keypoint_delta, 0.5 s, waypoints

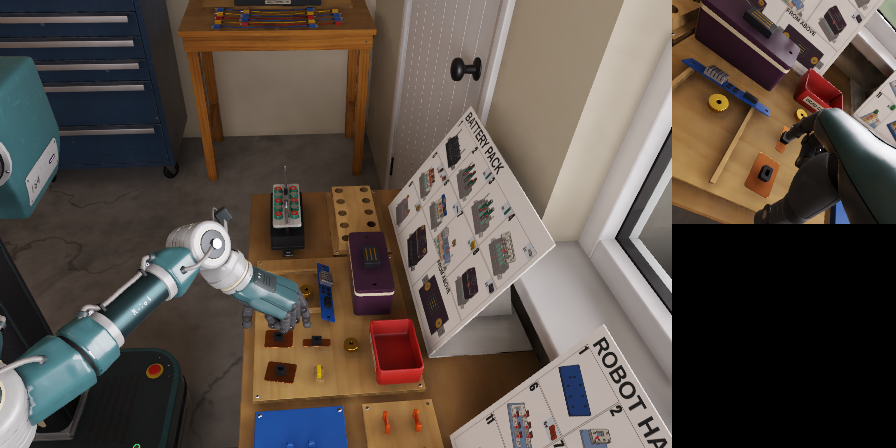R -85 710 560, -1 100 1, 100 1 3, 61, tips 15 -5 124, 15 98 125, 6 43 75, -10 40 66, -22 39 59. Camera 758, 2 65 76, 100 -2 0

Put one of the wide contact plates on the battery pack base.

R500515501535500500465500498t500526500i500476500m500500500r500500500l500500500
